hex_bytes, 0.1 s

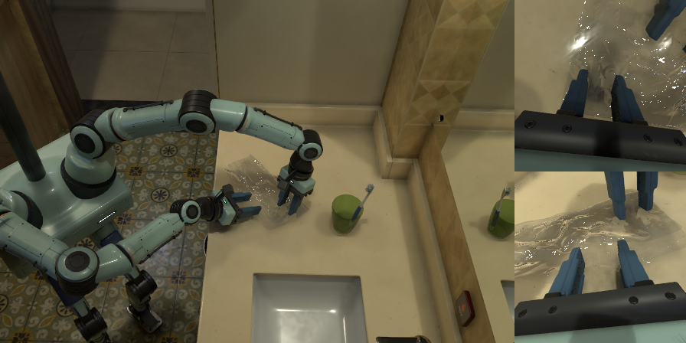R -8 1158 847, 77 45 45, 50 0 -86, 46. L 98 1159 840, -21 96 -18, -69 -1 73, 34. Camera 1961, 1 77 64, 100 -1 0

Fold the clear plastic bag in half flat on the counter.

80080080080080080082581D80B80D8007F881DA47
